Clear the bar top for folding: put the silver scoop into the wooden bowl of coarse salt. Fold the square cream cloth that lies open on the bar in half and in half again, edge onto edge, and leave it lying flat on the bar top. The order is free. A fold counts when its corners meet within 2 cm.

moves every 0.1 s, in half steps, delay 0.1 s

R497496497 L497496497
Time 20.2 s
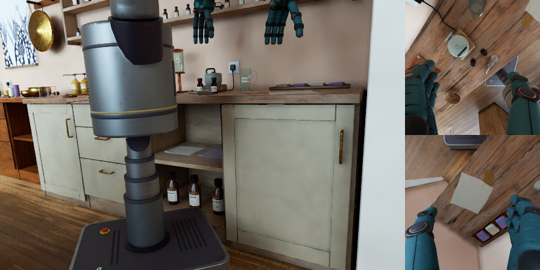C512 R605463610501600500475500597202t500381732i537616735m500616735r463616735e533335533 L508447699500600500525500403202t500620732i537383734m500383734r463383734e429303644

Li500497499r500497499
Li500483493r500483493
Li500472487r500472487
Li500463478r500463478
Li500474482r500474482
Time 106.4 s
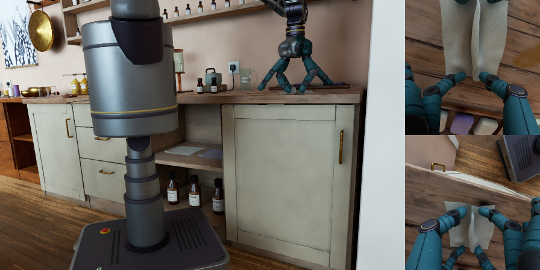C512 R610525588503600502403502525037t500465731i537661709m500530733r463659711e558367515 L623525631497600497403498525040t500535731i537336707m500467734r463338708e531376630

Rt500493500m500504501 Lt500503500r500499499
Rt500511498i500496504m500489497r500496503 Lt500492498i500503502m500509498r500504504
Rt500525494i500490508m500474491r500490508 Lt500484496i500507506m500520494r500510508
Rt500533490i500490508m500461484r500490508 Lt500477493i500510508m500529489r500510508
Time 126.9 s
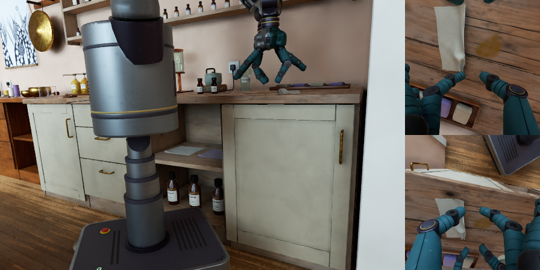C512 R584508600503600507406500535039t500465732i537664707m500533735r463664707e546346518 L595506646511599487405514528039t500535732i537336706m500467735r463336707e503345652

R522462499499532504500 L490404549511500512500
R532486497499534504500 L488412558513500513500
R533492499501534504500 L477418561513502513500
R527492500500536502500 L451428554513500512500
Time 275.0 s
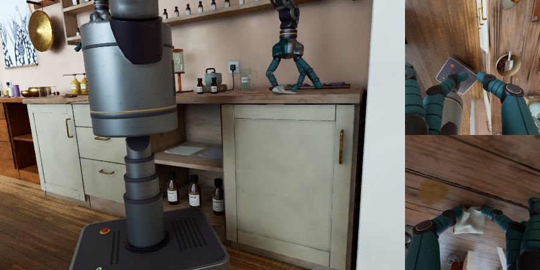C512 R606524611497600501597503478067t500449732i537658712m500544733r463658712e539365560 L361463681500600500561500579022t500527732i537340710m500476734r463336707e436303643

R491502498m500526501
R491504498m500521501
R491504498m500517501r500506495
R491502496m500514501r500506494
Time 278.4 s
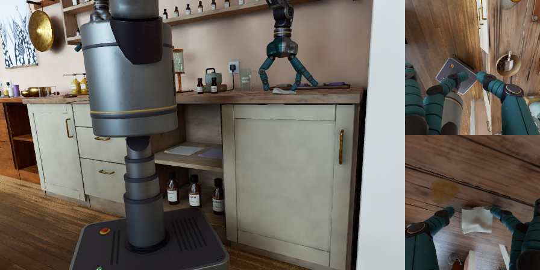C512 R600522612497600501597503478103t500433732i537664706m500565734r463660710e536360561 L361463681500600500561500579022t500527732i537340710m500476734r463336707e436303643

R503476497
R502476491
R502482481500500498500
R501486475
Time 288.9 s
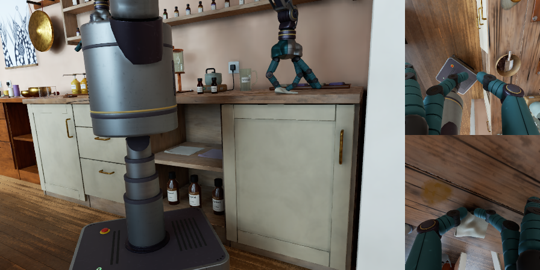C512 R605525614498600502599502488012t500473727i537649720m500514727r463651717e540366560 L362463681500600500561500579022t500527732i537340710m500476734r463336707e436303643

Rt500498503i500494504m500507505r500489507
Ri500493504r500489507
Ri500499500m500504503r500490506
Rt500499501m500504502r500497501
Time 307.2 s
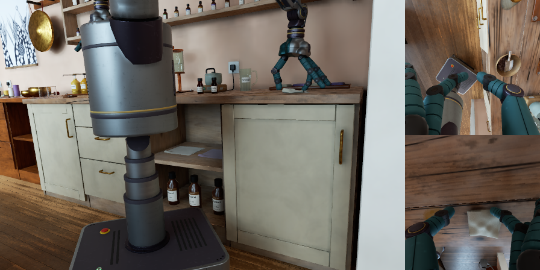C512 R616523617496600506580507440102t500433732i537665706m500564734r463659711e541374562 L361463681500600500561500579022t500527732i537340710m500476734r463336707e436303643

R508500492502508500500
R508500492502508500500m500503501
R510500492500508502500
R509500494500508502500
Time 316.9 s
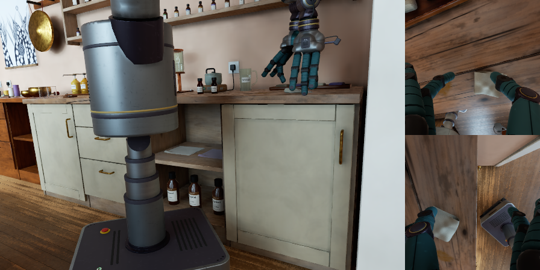C512 R619522566507600504450507414202t500381732i537665706m500617735r463664707e536354554 L619514620497600507567507426103t500567732i537340710m500435734r463336707e533363588

L498496500
hold
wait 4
R496496501
hold
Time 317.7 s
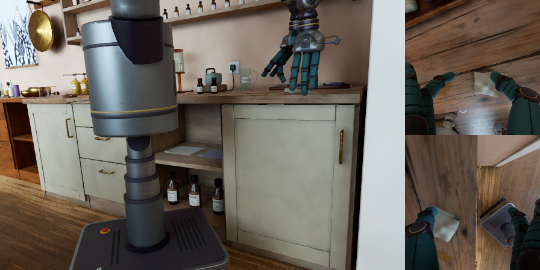C512 R619522566507600504450507414202t500381732i537665706m500617735r463664707e536354554 L619514620497600506567507426103t500567732i537340710m500435734r463336707e533363588

hold
R498496500
hold
L498498498
R498500500 L496504499
R498502500 L495512497
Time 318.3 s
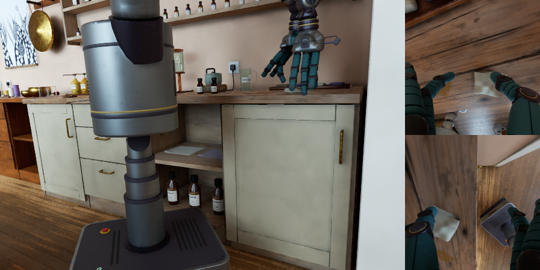C512 R619522566507600504450507414202t500381732i537665706m500617735r463664707e536354554 L619515620497600506567507426103t500567732i537340710m500435734r463336707e533363588

R498504498 L495516497
R498504498 L495516497e508520510
R498504498 L496512499e509520512
R498504498 L496510501e508520508
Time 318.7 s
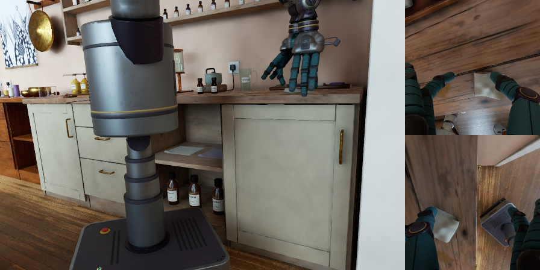C512 R619524566507600504450507414202t500381732i537665706m500617735r463664707e537355554 L618518620497600506567507426103t500567732i537340710m500435734r463336707e533365589

R498502498 L498510498e510522506
R498502500 L498508498e509520504
R498500500 L498506498e507518505
R498500498 L498504498
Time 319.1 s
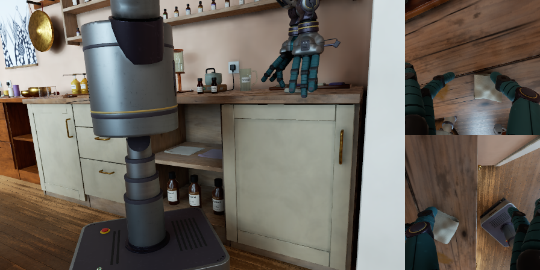C512 R619525566507600504450507414202t500381732i537665706m500617735r463664707e537356555 L618522620497600506567507426103t500567732i537340710m500435734r463336707e534367590

L498502500
L498500500
hold
R498498500
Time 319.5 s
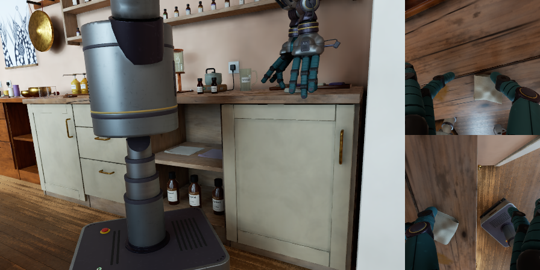C512 R619525566507600504450507414202t500381732i537665706m500617735r463664707e537356554 L618523620497600506567507426103t500567732i537340710m500435734r463336707e534367590

hold
hold
hold
R498498498 L498498500
R498500498 L498500500
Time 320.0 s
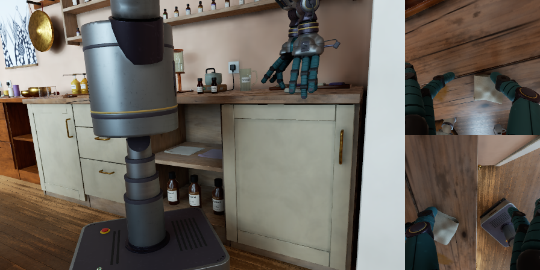C512 R619526566507600504450507414202t500381732i537665706m500617735r463664707e537356555 L618523620497600506567507426103t500567732i537340710m500435734r463336707e534367590

hold
R500500500 L498500498
R498500500
R498500500 L496500501
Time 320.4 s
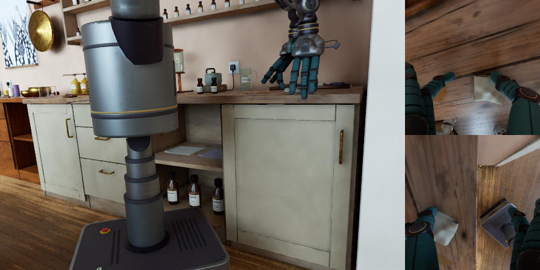C512 R619527566507600504450507414202t500381732i537665706m500617735r463664707e538356555 L618524620497600506567507426103t500567732i537340710m500435734r463336707e535368590

hold
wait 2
R498498498 L498496498
L498498498
R498500500
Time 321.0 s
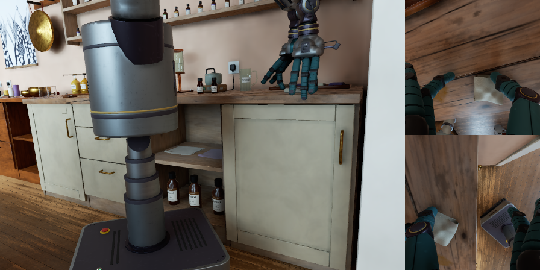C512 R619527566507600504450507414202t500381732i537665706m500617735r463664707e538357554 L618524620497600506567507426103t500567732i537340710m500435734r463336707e535368590

R498502500 L498500500
Lt500501500
hold
hold
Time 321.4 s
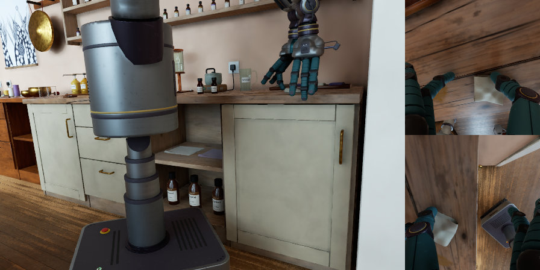C512 R619527566508600505450508414202t500380732i537665706m500617735r463664707e538357554 L618524620497600506567506426103t500567732i537340710m500435734r463336707e535368590

L498500500
R498500498
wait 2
L498500498502500502500t500502500
R498500500t500501500
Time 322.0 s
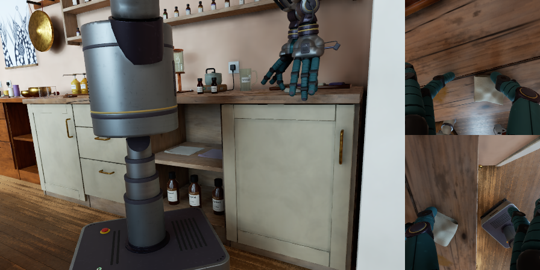C512 R619527566508600505450508414202t500380732i537665706m500617735r463664707e539357554 L618524620498600506567506426103t500567732i537340710m500435734r463336707e535368591

hold
Lt500502501
hold
L502500498502502502500
L505500497502506502500
L507500494502506502500
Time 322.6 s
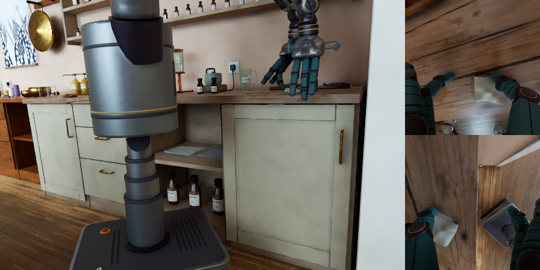C512 R619527566508600505450508414202t500380731i537665706m500617735r463664707e539357554 L618524620497600506567506426103t500567732i537340710m500435734r463336707e535368590

R498500498 L505500495502506500500
L505500495502508500500
R496500499 L505500495500508502500t500503500
L507500494500506502500
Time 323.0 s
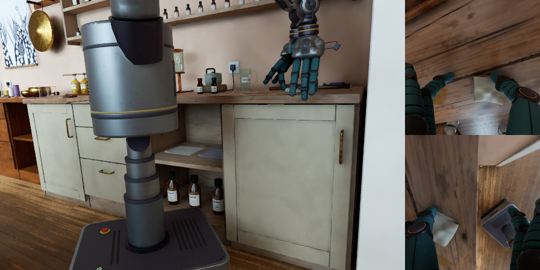C512 R619528566508600505450508414202t500380731i537665706m500617735r463664707e539357553 L620524619498600506562506422103t500567732i537340710m500435734r463336707e535369591

L507500494502506500500
Rt500502501 L503498495502504500500
hold
hold
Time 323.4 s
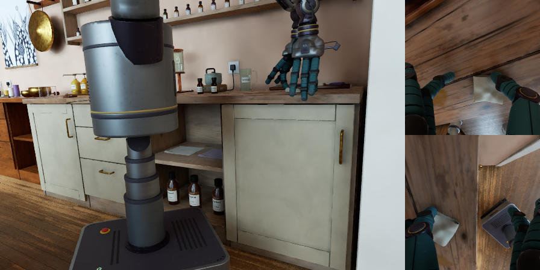C512 R619528566508600505450508414202t500380731i537665706m500617735r463664707e539357554 L621524619498600506559506419104t500568732i537340710m500435734r463336707e535370591

L498500498
hold
Lt500502500
Rt500503502
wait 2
L502498498502502502500
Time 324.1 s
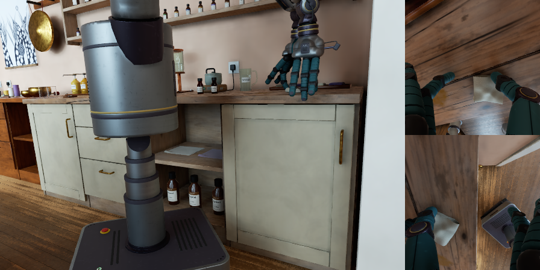C512 R619527566508600505450509414202t500381732i537665706m500617735r463664707e539357553 L621524619498600506559506420104t500568732i537340710m500435734r463336707e535370591

L505498495502506502500
L505500495502506500500
Rt500502500 L505500495500506500500
L505500495500506500500t500502500
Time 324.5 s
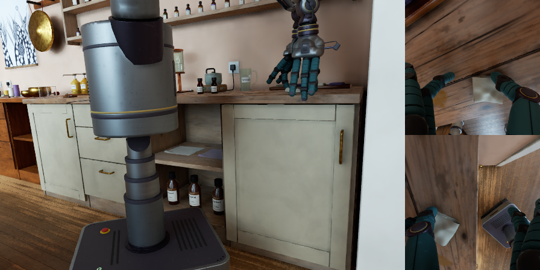C512 R619527566508600506450509414202t500381732i537665706m500617735r463664707e539356553 L623524618498600507556506418104t500568732i537340710m500435734r463336707e536371591

L505498495502506502500
L503498497
L500500498
Lt500501500
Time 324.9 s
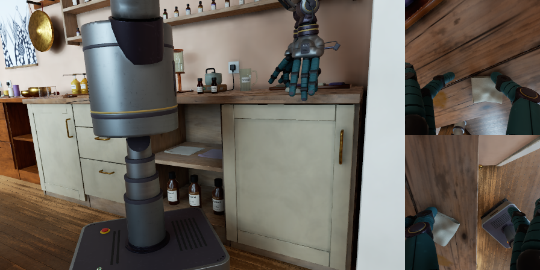C512 R619528566508600505450509414202t500381732i537665706m500617735r463664707e539357553 L624524617498600507553507416104t500568732i537340710m500435734r463336707e536372591

hold
hold
L498496500
L498490500
L498486500
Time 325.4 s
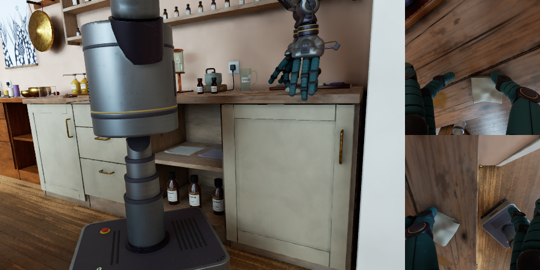C512 R619528566508600505450509414202t500380732i537665706m500617735r463664707e539357553 L624524617498600507553507416105t500568732i537340710m500435734r463336707e536372591

L500482500t500499500
Rt500502501 L500480502
L501478504
L501474504
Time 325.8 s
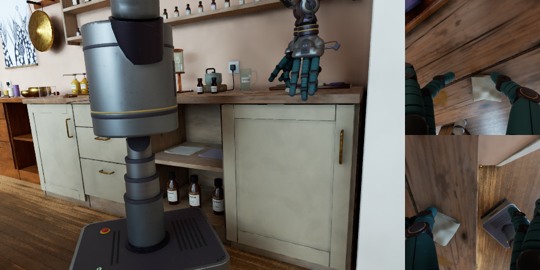C512 R619528566508600505450509414202t500380732i537665706m500617735r463664707e538357553 L624521618498600507553507416104t500568732i537340710m500435734r463336707e535370590

L500470502
L497464503500498500500
L491464506500496500500
L483472516500492498500
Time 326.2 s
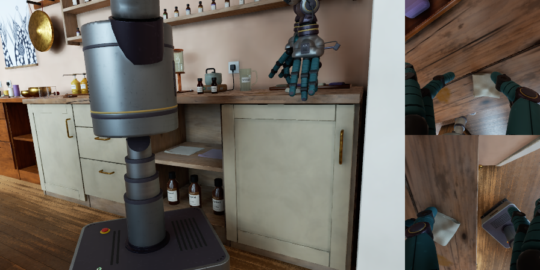C512 R619528566508600505450509414202t500380732i537665706m500617735r463664707e539357553 L624516618498600507554507416104t500568732i537340710m500435734r463336707e534367591

L475484528500488498500
L469494534500486500500
L470494533500484500500
L474496528500486500500
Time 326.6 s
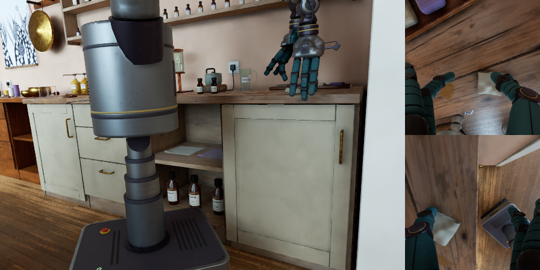C512 R619527566508600505450509414202t500380732i537665706m500617735r463664707e539357553 L619512624499600507562506422104t500568732i537340710m500435734r463336707e531360593

Rt500503502 L476496522500488502500
L485496514
hold
Rt500502501
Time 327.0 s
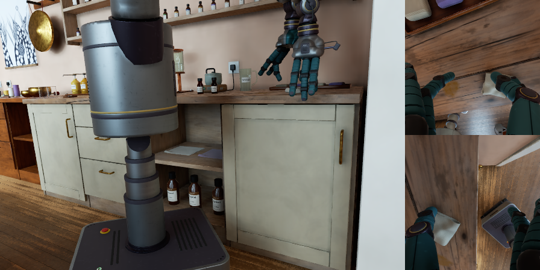C512 R619527566508600505450509414202t500381732i537665706m500617735r463664707e539357553 L615512628498600506567506426104t500568732i537340710m500435734r463336707e531359594

L500496498
hold
Rt500502500
hold
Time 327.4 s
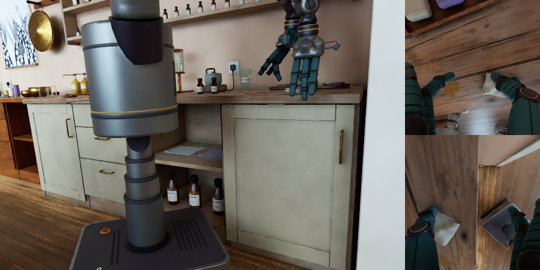C512 R619527566508600506450509414202t500381733i537665706m500617735r463664707e539356553 L616512628498600507567507426104t500568732i537340710m500435734r463336707e531359594

hold
R498496498 L486474503
R498492498t500501501 L475450506
R497488497 L463430508500500498500
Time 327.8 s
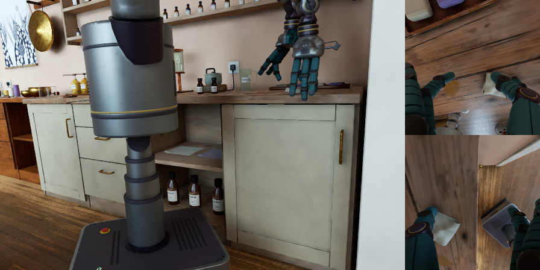C512 R619527566508600505450509414202t500381732i537665706m500617735r463664707e538356553 L615511629497600507567507426104t500568732i537340710m500435734r463336707e530357594

R497484497 L453426510
R501480496t500499500 L444430516498500500500
R503478495t500499499 L436440518497500503500
R505476495 L431446521497500503500
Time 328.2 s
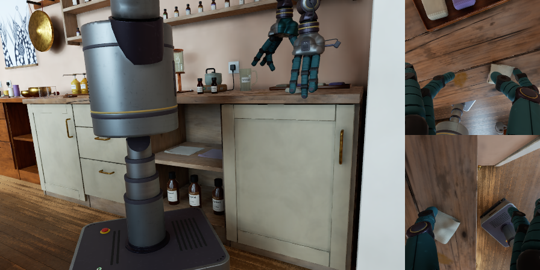C512 R619525565507600504450507414202t500381733i537665706m500617735r463664707e537355554 L605496631500600506567505426104t500568732i537340710m500435734r463336707e520342595

R503470495 L429450522497500503500
R501464496 L427450520497498503500
R500460500 L426452518495498503500
R501464512500500502500 L429452520495500503500
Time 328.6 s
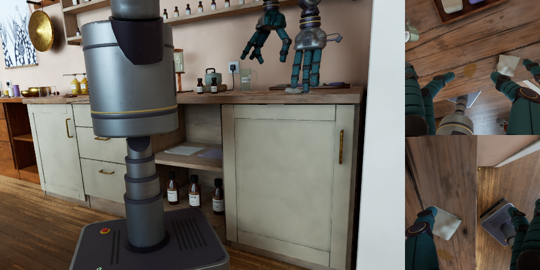C512 R621518564507600504450507414202t500381732i537665706m500617735r463664707e535351553 L589485636501600503567502426104t500568732i537340710m500435734r463336707e505324601

R501474524498500502500 L433456521497500503500
R505486534497500503500 L446466516
R504494538497500503500 L463476510497500505500
R504498538497500505500 L480486504
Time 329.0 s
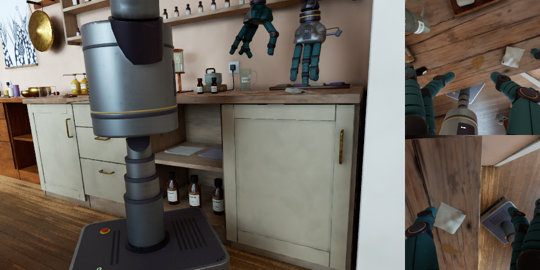C512 R621514570505600503449505414202t500381732i537665706m500617735r463664707e533353558 L576477639502600501567499426104t500568732i537340710m500435734r463336707e495316606

R506500538
R506500538498500502500
R504498536498500502500
R502496538498498502500
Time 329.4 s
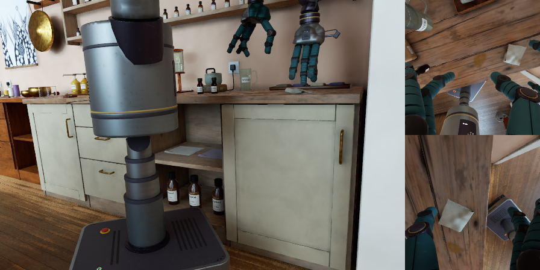C512 R622514578502600501449502414202t500381732i537665706m500617735r463664707e533358562 L574476640501600500567499426104t500568732i537340710m500435734r463336707e495316606

R502496538498498502500
R503498534498500502500
R504498528
R501498514
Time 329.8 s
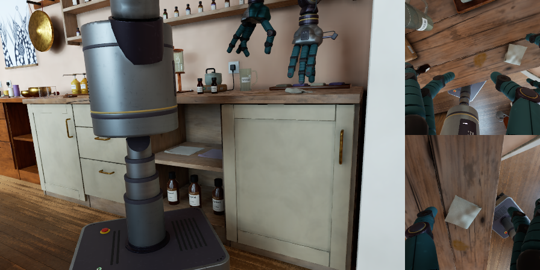C512 R623514586499600498449498414202t500381732i537665706m500617735r463664707e533364567 L574476640500600500567500426104t500568732i537340710m500435734r463336707e495316606

R498496502
hold
hold
hold
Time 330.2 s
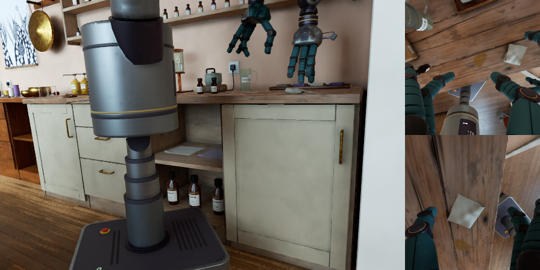C512 R624514588500600498449498414202t500381732i537665706m500617735r463664707e533365568 L574476640500600500567500426104t500568732i537340710m500435734r463336707e495316606

hold
L498496498
hold
R499496496
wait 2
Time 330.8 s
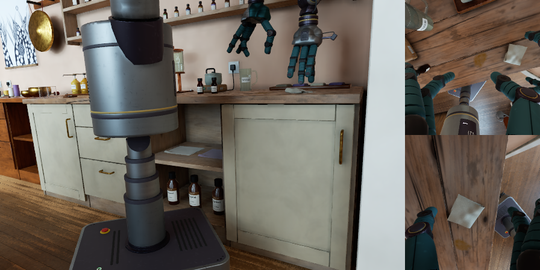C512 R624514588500600499449499414202t500381732i537665706m500617735r463664707e533364567 L574476640500600500567500426104t500568732i537340710m500435734r463336707e495316606

hold
R498496498500490502500 L475488508502494500500
R498496500500480502500 L449478520502490500500
R496494499500474500500 L425468529500486498500
R494492501502468500500 L409462534500482500500
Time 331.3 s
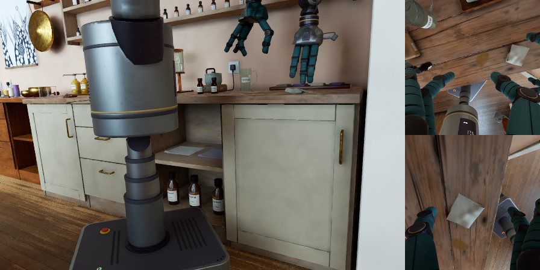C512 R624514588499600498458498409202t500381732i537665706m500617735r463664707e534364566 L568473643501600500571500429104t500568732i537340710m500435734r463336707e487311607

R495492503502466500500 L402460538500480502500
R498492500502466500500 L402464538500482502500
R498494500502466500500 L400470541501482504500
R498494500502466500500 L398474541499480506500
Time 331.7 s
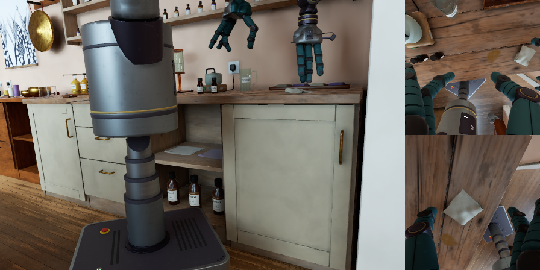C512 R623513589499600498484498401202t500381732i537665706m500617735r463664707e535363563 L547466651503600500580498440104t500568732i537340710m500435734r463336707e469302612

R496494501502466500500 L398478539501480506500
R496494501502466500500 L396482539501480506500
R498492500502466502500 L396486539501480506500
R498492500502466502500 L397488541501480504500
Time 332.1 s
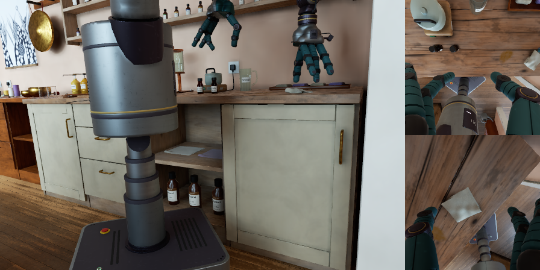C512 R623513590499600498512499401202t500381732i537665706m500617735r463664707e537362561 L525463660502600500588498453104t500568732i537340710m500435734r463336707e451298619

R498494500502468500500 L402490540501482504500e439492528
R496494501502470500500 L406490539503484505500e443496527
R496494501502476500500 L423490531503486505500e450500525
R498496498502482500500 L443490519503488505500e469500515
